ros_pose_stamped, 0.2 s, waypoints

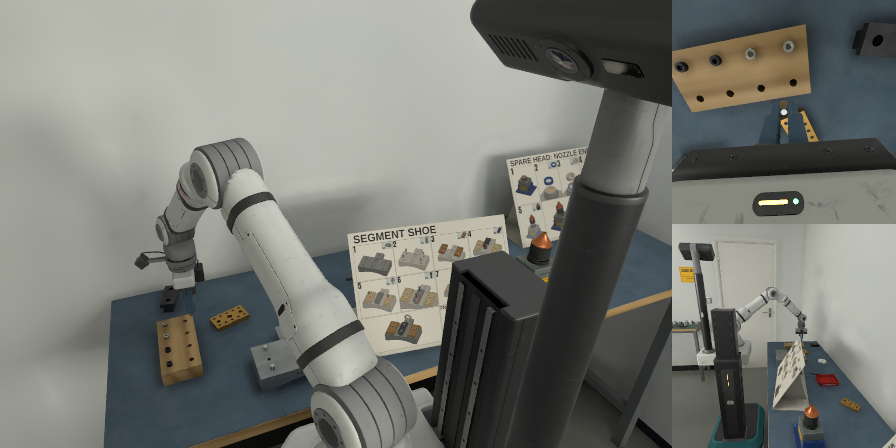R 263 -590 89, 1 -1 -100, -6 -100 1, 8. Base. Camera 242 382 806, -31 -82 -47, -93 36 0
pose: {position: {x: 0.2627, y: -0.5903, z: 0.0893}, orientation: {x: 0.999, y: -0.031, z: 0.005, w: 0.004}}
gripper: {position: 0.0084}
base: {forward: 0.0000, left: 0.0000, turn_left: 0.000}

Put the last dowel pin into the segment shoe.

pose: {position: {x: 0.2345, y: -0.5650, z: 0.1001}, orientation: {x: 0.996, y: -0.092, z: 0.000, w: 0.003}}
gripper: {position: 0.0004}
base: {forward: 0.0001, left: 0.0000, turn_left: 0.000}
